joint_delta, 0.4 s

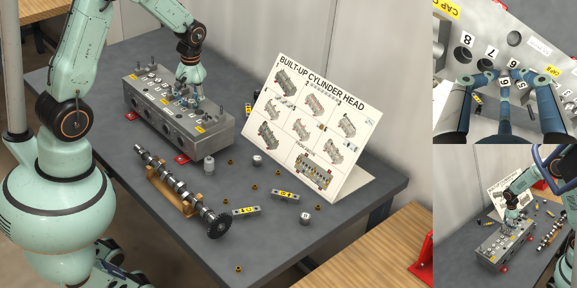R joints -2 11 118 0 42 -88, 395 11 965, 0 0 -100, 0 100 0, 24, tips 0 -20 146, 18 10 146, -17 10 146. Torso joints 265. Base. Camera -476 -1208 1988, 49 61 -62, 79 -62 1

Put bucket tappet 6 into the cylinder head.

R500499500500500500502t500498500i502501500m498501500
